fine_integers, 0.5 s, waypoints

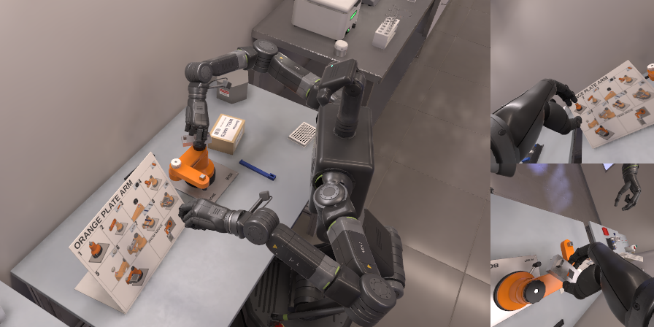R 481 -54 263, 20 8 -98, -38 93 0, 32, tips 14 22 124, 24 69 125, 6 69 125, -11 43 56, -22 42 51. L 400 370 371, 51 -14 -85, -82 22 -53, 30, tips 15 -24 124, 24 -69 126, 6 -69 125, -10 -40 66, -22 -40 59. Base. Camera 222 1128 1423, 5 -69 -73, -99 -14 7
48114,-5364,26350,-5640,28770,613,3190,1445,2216,12409,2428,6880,12526,601,6932,12503,-1054,4288,5581,-2202,4194,5132,40010,36987,37132,-16642,21693,-6206,2981,1540,-2445,12409,2371,-6926,12552,617,-6925,12508,-952,-4037,6600,-2175,-3954,5938,0,0,0

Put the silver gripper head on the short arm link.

44520,3932,26654,-14275,25838,1511,1702,1761,5507,11316,2196,5137,12013,536,5446,11959,-1076,4316,5541,-2126,4101,5217,39999,36977,37215,-16625,21679,-6227,2978,1537,-2415,12481,2431,-6927,12564,615,-6912,12503,-951,-4037,6606,-2165,-3955,5947,0,-6,-5
